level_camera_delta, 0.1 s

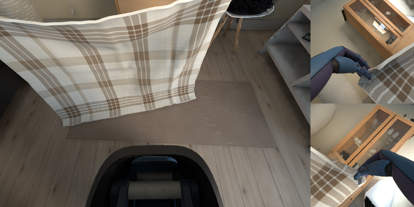R 321 172 608, -34 70 62, -35 -71 61, 6, tips 15 32 145, 15 52 144, 5 53 142, -11 46 138. L -829 200 512, 27 68 68, -26 73 -63, 8, tips 13 -23 144, 24 -45 144, 6 -46 144, -10 -42 137. Camera 980, 1 91 42, 100 -1 0

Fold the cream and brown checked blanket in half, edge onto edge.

R516453462504495503494t503535493i504477489m500489494r500498499 L515453459504503498492t505459495i494521488m500512492r500504498
